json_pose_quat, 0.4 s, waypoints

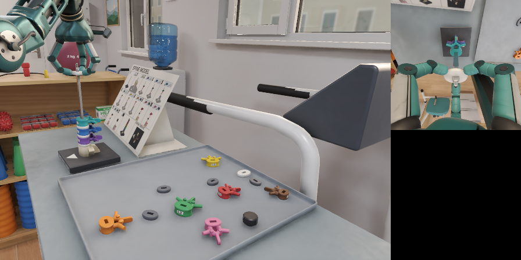R 447 392 1127, 0 0 -100, -46 -89 0, 34, tips 0 -26 136, 22 13 136, -22 13 136. Base. Camera 272 -439 1231, 55 77 -31, 82 -57 4
{"arm": {"position": [0.447, 0.392, 1.127], "rotation": [0.002, -0.971, 0.239, 0.000], "gripper": 0.034, "thumb": [0.000, -0.026, 0.136], "index": [0.022, 0.013, 0.136], "middle": [-0.022, 0.013, 0.136]}, "base": [0.000, 0.000, 0.000]}

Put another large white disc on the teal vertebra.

{"arm": {"position": [0.448, 0.391, 1.106], "gripper": 0.031, "thumb": [0.000, -0.025, 0.135], "index": [0.021, 0.011, 0.135], "middle": [-0.021, 0.011, 0.135]}}
